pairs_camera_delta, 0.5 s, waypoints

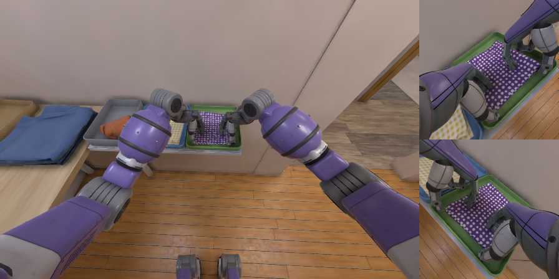R 65 -8 605, -12 79 61, -29 -61 73, 52, tips 15 13 124, 23 80 125, 6 80 125, -10 40 66. L -50 -14 609, 12 79 60, -31 61 -73, 52, tips 15 -13 124, 23 -80 125, 7 -80 125, -10 -40 66. Base. Head 0 54. Camera 1316, 0 -58 -81

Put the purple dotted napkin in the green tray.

R: position x=+0 y=-6 z=-8 rotation rx=+0.1 ry=+0.1 rz=+0.0 grip=-1 thumb thumb_x=+0 thumb_y=+0 thumb_z=+0 middle middle_x=+0 middle_y=+0 middle_z=+0 ring ring_x=+0 ring_y=+1 ring_z=-1 | L: position x=+0 y=-5 z=-7 rotation rx=-0.1 ry=-0.1 rz=+0.1 grip=-1 thumb thumb_x=+0 thumb_y=-1 thumb_z=+0 middle middle_x=+0 middle_y=-1 middle_z=+1 ring ring_x=+0 ring_y=+0 ring_z=+0 | base forward=+0 left=+0 turn_left=+0.0
